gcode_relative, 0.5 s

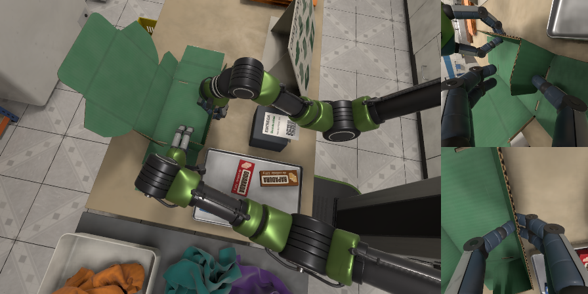R 669 -154 55, 5 -1 -100, -99 12 -5, 0, tips 0 -6 144, 12 6 146, -12 9 145. L 717 -30 76, 1 -85 -53, -1 53 -85, 54, tips 0 36 146, 12 -35 146, -12 -35 147. Base. Camera 590 201 727, 3 -34 -94, -97 -24 5

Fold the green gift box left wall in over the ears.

T1 G91 G1 X0.0 Y0.0 Z0.0 A0.0 B0.0 C0.0 S0.1
T2 G91 G1 X-5.7 Y-29.3 Z-2.5 A0.2 B-0.3 C-5.2 S53.5
